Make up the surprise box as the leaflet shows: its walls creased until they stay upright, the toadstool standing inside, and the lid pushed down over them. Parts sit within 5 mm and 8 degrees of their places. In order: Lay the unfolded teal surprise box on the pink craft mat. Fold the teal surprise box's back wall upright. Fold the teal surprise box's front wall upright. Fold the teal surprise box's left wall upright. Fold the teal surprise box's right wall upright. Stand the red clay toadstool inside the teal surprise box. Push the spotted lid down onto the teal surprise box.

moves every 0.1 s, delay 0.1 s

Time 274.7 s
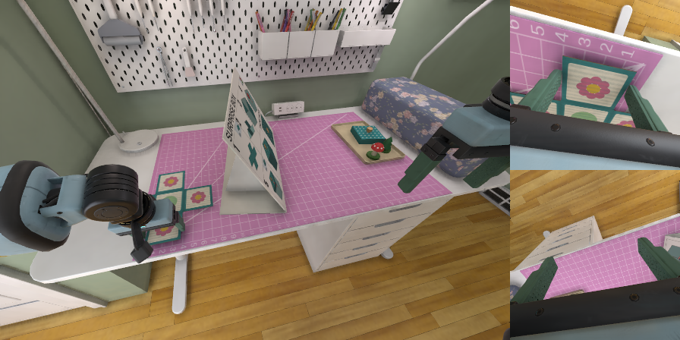C545 R578563296501600500400501492110e636542259 L442617301497598517402500479087e376551258

L505504456496502499500e492503489
L504505458496503500500e492503490
L503505468497502500500
L502503480
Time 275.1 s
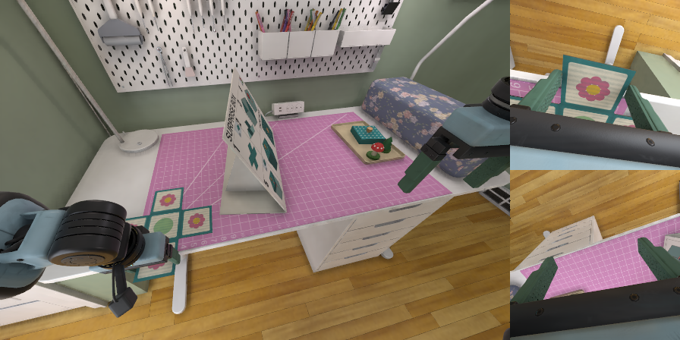C545 R578563296501600500400501492110e636542259 L444619282498599512402500482086e372553253

L501502491
hold
L500500500
hold
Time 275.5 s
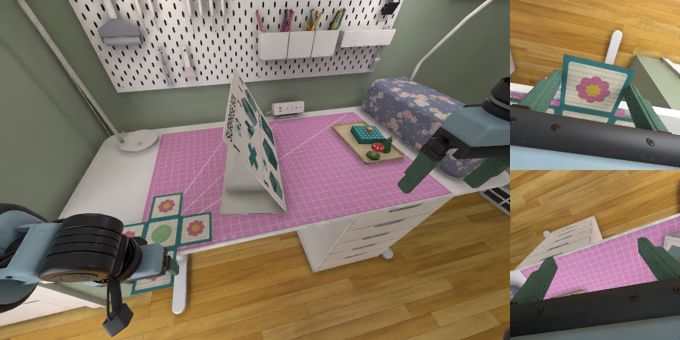C545 R578563296501600500400501492110e636542259 L444619278498599511402500482086e372554252

L500500500500501500514
L500500500500501500510
hold
hold
L500501501
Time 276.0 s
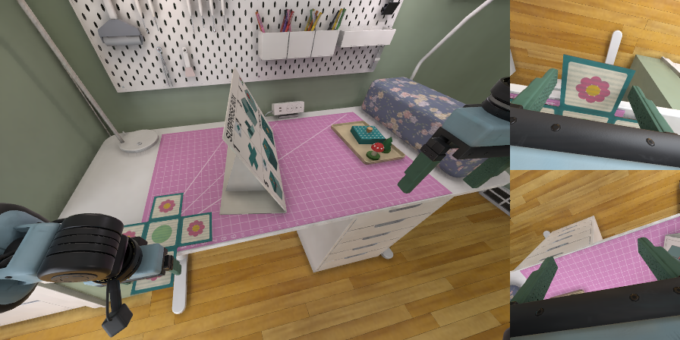C545 R578563296501600500400501492110e636542259 L445619278498599511401500483096e372554252

L500504507499500500500
L499507511498500499500
L500505508
hold
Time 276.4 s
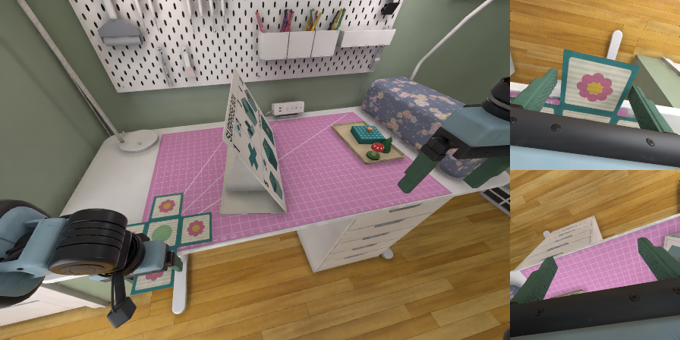C545 R578563296501600500400501492110e636542259 L444621281499599510401500483096e372554253

hold
L500500500500500500487
hold
hold
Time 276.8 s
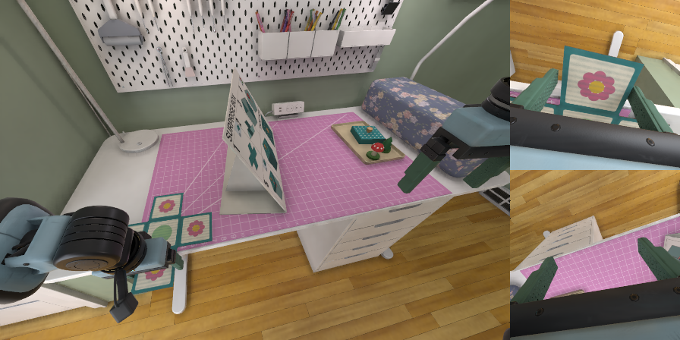C545 R578563296501600500400501492110e636542259 L444621282499600510401501483088e372554253

L500500500500500500494
L500499500
L500495500
L500489500
L500481500
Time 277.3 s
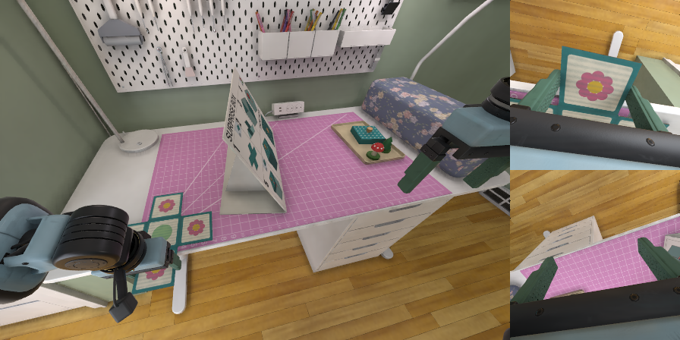C545 R578563296501600500400501492110e636542259 L444621282499600510401501483086e372554253

L500477500
L500483501
hold
hold
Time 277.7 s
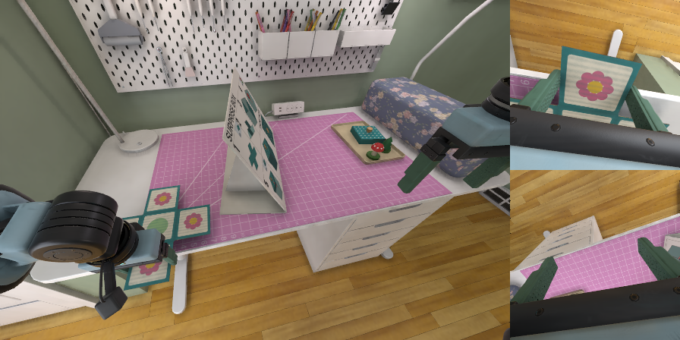C545 R578563296501600500400501492110e636542259 L444613282499600510401501483086e372551253

hold
L499489504e500491501
L498475507501502500500
L497461510502503501500
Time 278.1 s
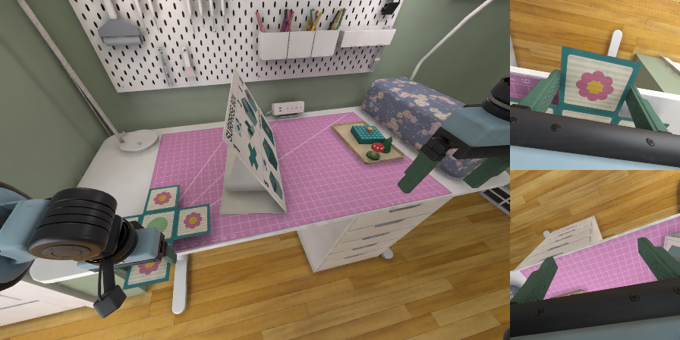C545 R578563296501600500400501492110e636542259 L444611283499600510401501483086e372549253

L496453512502504501500
L495448514502504500500
L495447515502504500500e500474498
L496446515502504500500e502474500
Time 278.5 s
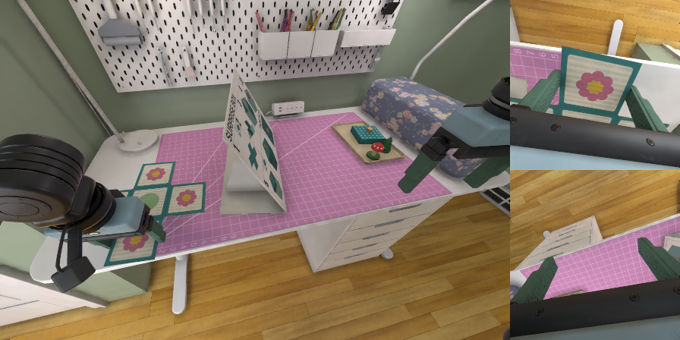C545 R578563296501600500400501492110e636542259 L443591288499599513401501489086e371540252

L498447515502504500500e505477502
L500448515502504500500e508478505
L504449517502504501500e512478510
L511452521503504501500e519477516
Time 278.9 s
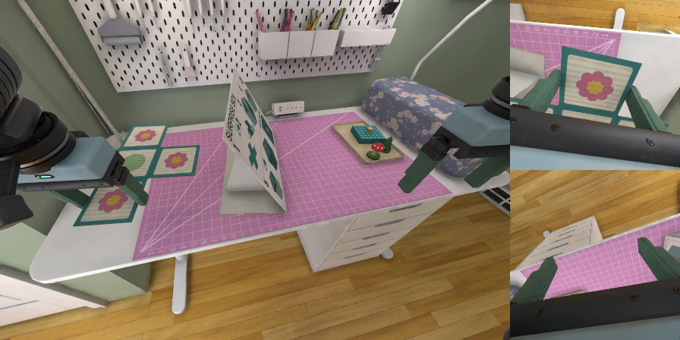C545 R578562296501600500400501492110e636542259 L442567294501599516400501495086e373529253

L519457525503504500500e525476520
L527464527502504500500
L534469528502505500500
L540476528503505500500
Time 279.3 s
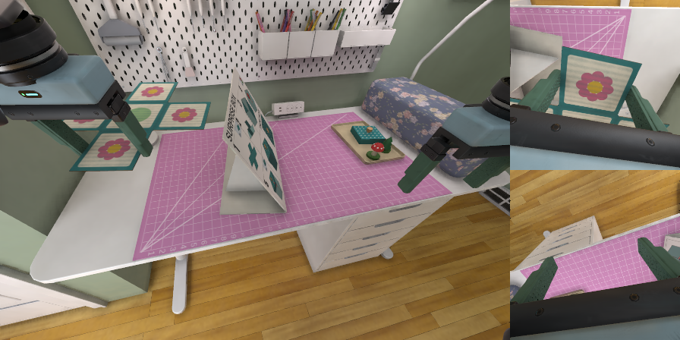C545 R578563296501600500400501492110e636542259 L449548304501598519400501501086e384520262

L542482527503504500500
L535489521503503500500
L524494514
L512498507
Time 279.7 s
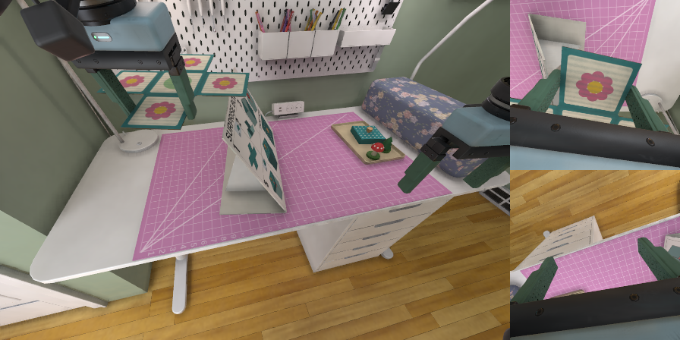C545 R578563296501600500400501492110e636542259 L466540315502598522400500508086e400514272

hold
hold
hold
L500500500500501500500
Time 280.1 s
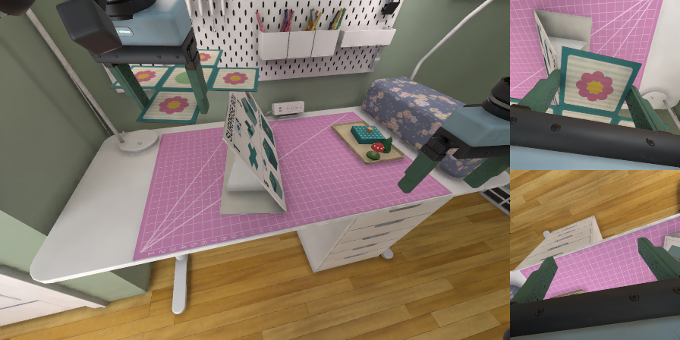C545 R578563296501600500400501492110e636542259 L469539317502597523400501508086e403513273

Le499497498 B500499501
B500497502
B500494503
B500491504
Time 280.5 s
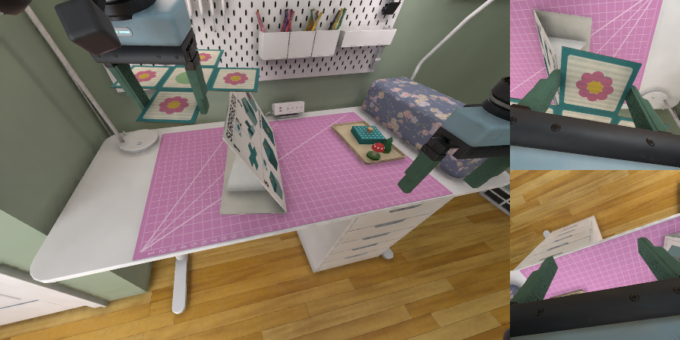C545 R578563296501600500400501492110e636542259 L470539317503597523400501509086e403512273

B500489505
B500487506
B500485508
B500483509
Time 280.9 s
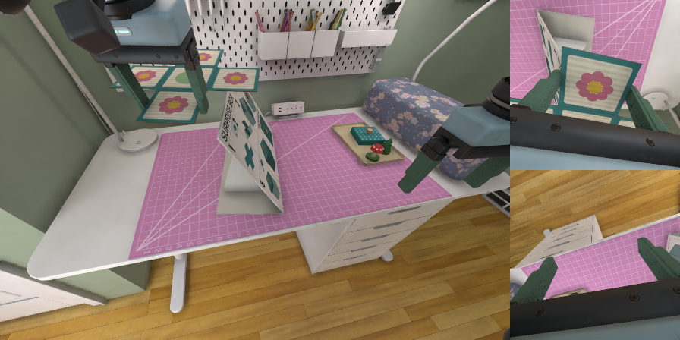C545 R578563296501600500400501492110e636542259 L469539317503597523400501509086e403512273

L500500500 B500480510
B500478511
B500476512
B500474513
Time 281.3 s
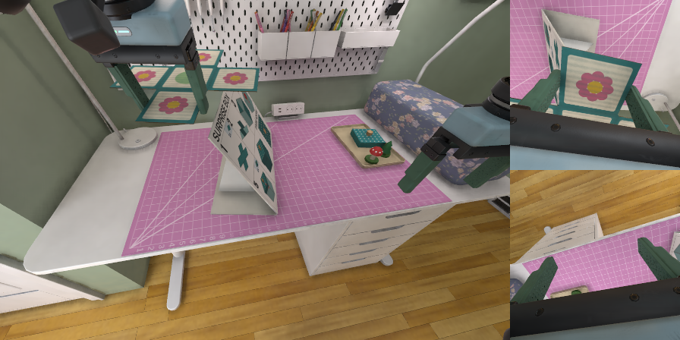C545 R578563296501600500400501492110e636542259 L469539317503597523400501509086e403512273

B500473514
B500471515
B500469515
B500468516
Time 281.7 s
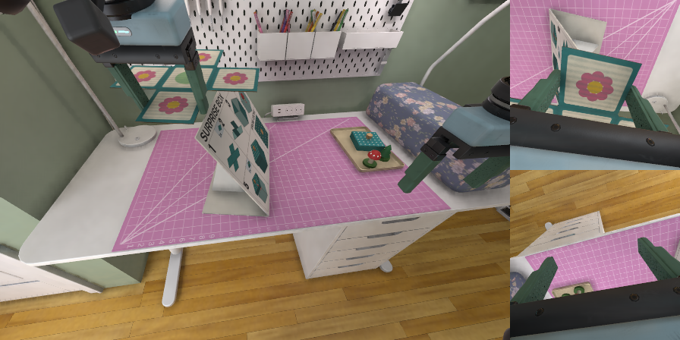C545 R578563296501600500400501492110e636542259 L469539317503597523400501509086e403512273

B500466517
B500465518
B500464518
B500463518
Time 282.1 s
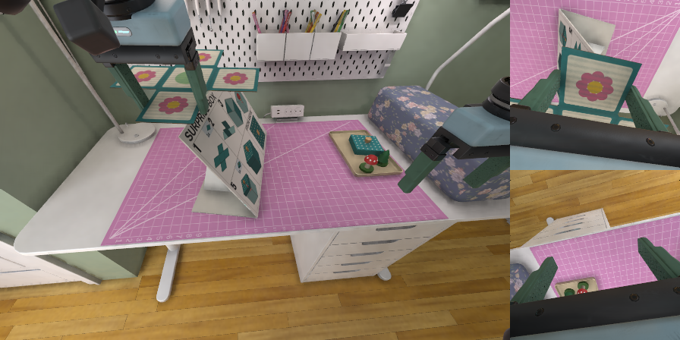C545 R578563296501600500400501492110e636542259 L469539317503597523400501509086e403512273

B500462519
B501462520
B501461520
B500461520
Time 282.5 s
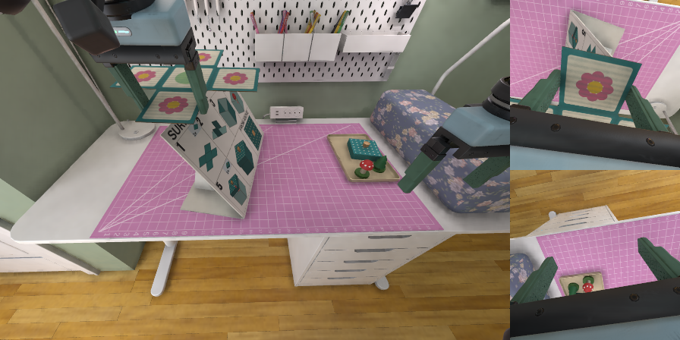C545 R578563296501600500400501492110e636542259 L469539317503597523400501509086e403513273

B500460520
B500460520
B500460520
B500461520
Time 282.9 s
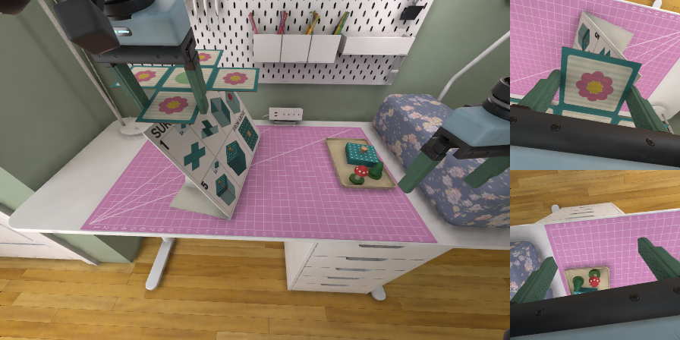C545 R578563296501600500400501492110e636542259 L469539317503597523400501509086e403513273

B500461520
B501461519
B501462519
B500463519
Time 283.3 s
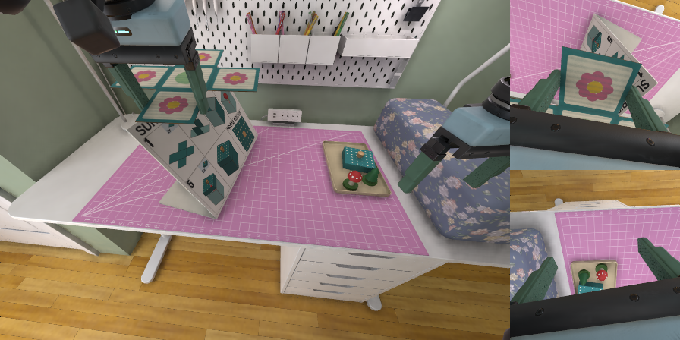C545 R578563296501600500400501492110e636542259 L469539317503597523400501509086e403513273

B500464518
B500464518
B500466517
B500467516
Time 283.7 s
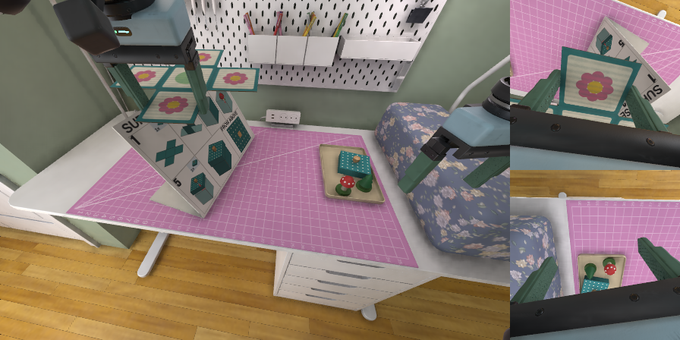C545 R578563296501600500400501492110e636542259 L469539317503597523400501509086e403512273

B500468516
B500470516
B500472514
B500474513
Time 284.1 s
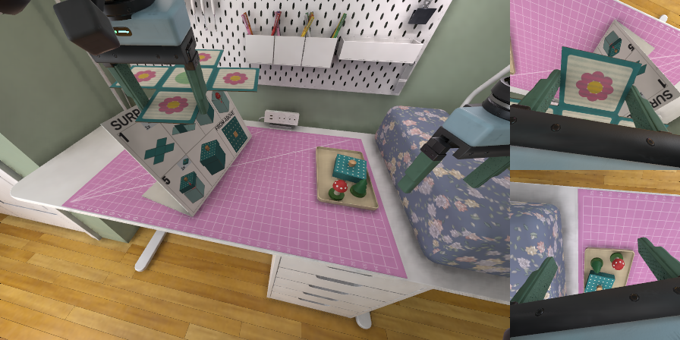C545 R578563296501600500400501492110e636542259 L469539317503597523400501509086e403512273

B500476512
B500478511
B500480510
B500481510
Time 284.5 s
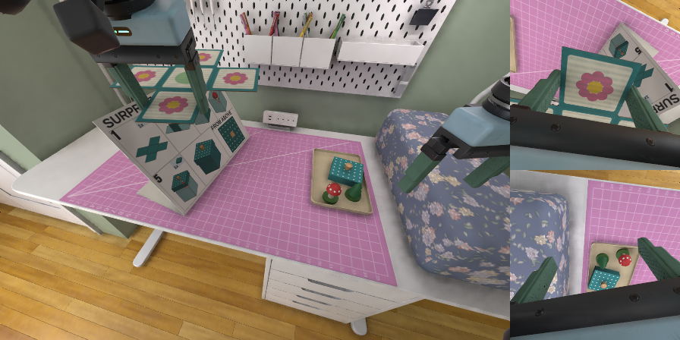C545 R578563296501600500400501492110e636542259 L469539317503597523400501509086e403512273

B500483509
B500486507
B500489505
B500491504
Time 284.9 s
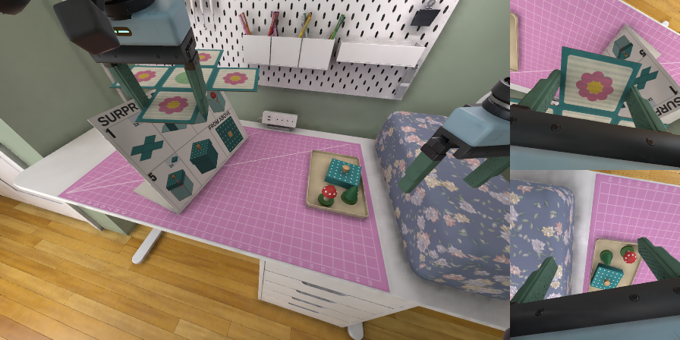C545 R578563296501600500400501492110e636542259 L469539317503597523400501509086e403512273

B500493504
B500496503
hold
hold
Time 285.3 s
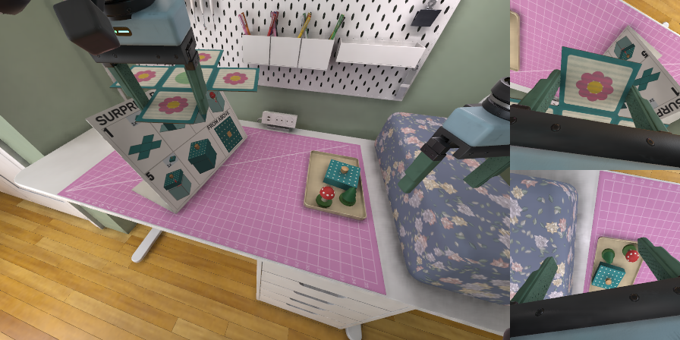C545 R578563296501600500400501492110e636542259 L469539317503597523400501509086e403512272

hold
hold
R495504500500497500460e500499501 L505508498500502500500
R490507500500493500460e498496503 L510518496499504500500
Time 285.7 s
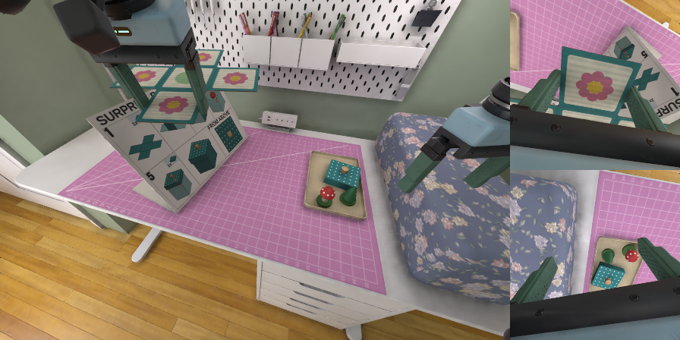C545 R578563296501600500400501492110e636542259 L469539317503597523400501509086e403512273

R486510500500490500460e497494504 L516530494498506501500
R483512500500489500460e496495506 L521538493498508501500
R482514500500489500460e494499509 L523542491498509501500
R482514500500489500460 L523543490498509500500
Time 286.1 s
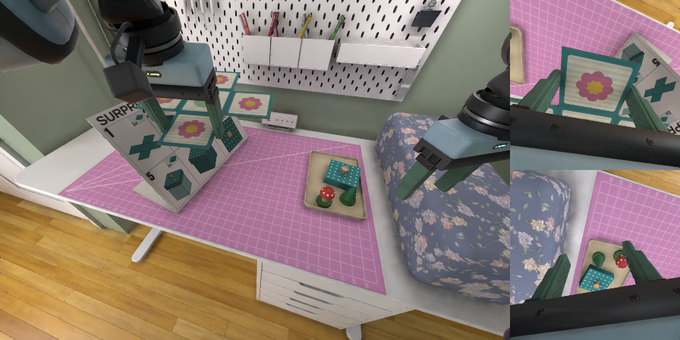C545 R572567296501600500402501479064e634540261 L476551315503598520402500518086e405518276

R483515501500488500472 L522543490498509500500
R484515501500488501500 L522543490497509501500
R484516501500488501500 L520545492497509501500e512520509
R484516502500489500500 L519547493498509501500
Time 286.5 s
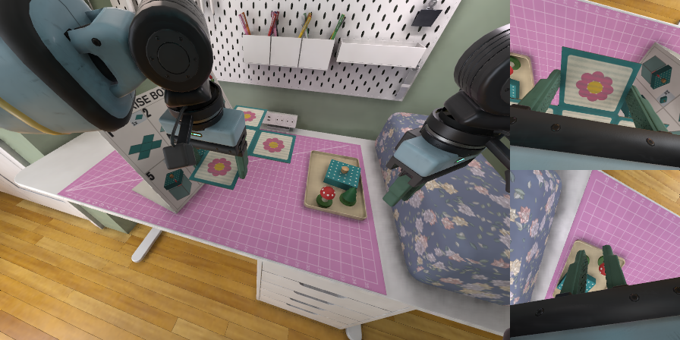C545 R565573296500600500408501462022e631542265 L486570310505599516405499531086e410527280

R484516502500489500500 L517547494498509500500
R485516502500488500500 L515548494498509500500
R485517502500488500500 L513547495498509500500
R486517502500489500500 L512547495498509501500e512523505
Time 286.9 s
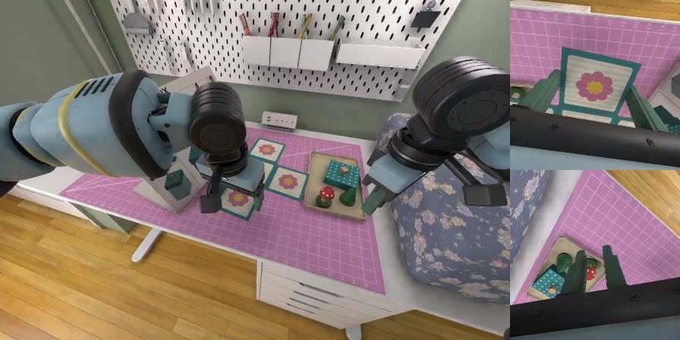C545 R558581297500600500416500446022e627546270 L493592307506599512410500544086e415538284

R486517503500489500500 L511543496498508501500e512520504
R486517504500488500500 L509537496499506500500e509520502
R486517503500488500500 L505530498499504500500e507515501
R486518502500488500500 L502525500e504514500
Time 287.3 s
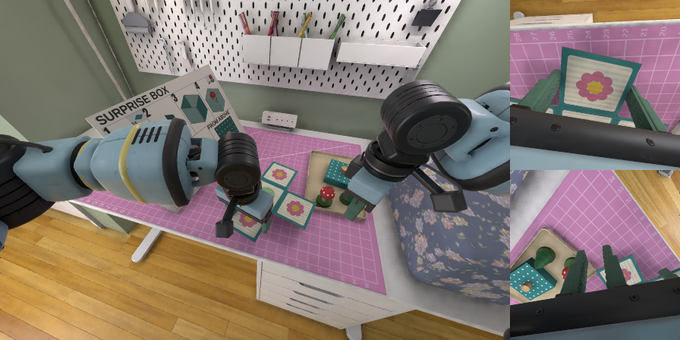C545 R552588299501600500427501432022e623549275 L498610305506599508416500554086e419548285

R487517503501489501500 L500517501499500501500e503510500
R488517503500489501500 L500511500e503506500
R491514502500491500500 L500507500
R493509502500494500500 L500505500
